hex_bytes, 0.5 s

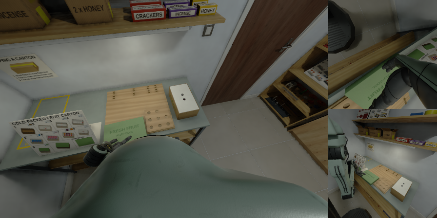R -269 730 211, 43 59 68, -71 69 -14, 115, tips 19 -13 147, 31 126 149, 8 126 149, -13 49 80. Base. Head -12 57. Camera 869, 0 84 54, 100 0 0

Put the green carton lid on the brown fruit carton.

89D8397F481751F4BD000800800800800800800800800800800800800800800800800800
